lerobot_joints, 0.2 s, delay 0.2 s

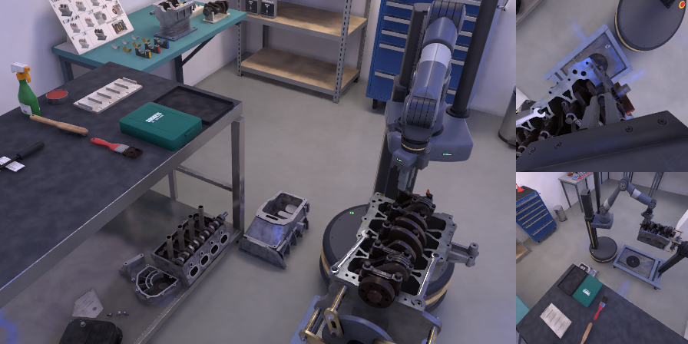R joints 13 41 67 0 72 -65, 575 -121 1022, 0 0 -100, -78 63 0, 13. Torso joints 530. Base. Camera 1714 -376 1864, -80 -10 -60, -14 99 2
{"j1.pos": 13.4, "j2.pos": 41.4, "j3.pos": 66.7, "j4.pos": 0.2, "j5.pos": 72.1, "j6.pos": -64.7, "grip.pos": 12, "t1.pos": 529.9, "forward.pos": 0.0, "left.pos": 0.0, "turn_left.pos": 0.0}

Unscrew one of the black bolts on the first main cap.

{"j1.pos": 13.3, "j2.pos": 41.2, "j3.pos": 66.4, "j4.pos": 0.2, "j5.pos": 72.3, "j6.pos": -114.7, "grip.pos": 0, "t1.pos": 530.1, "forward.pos": 0.0, "left.pos": 0.0, "turn_left.pos": 0.0}
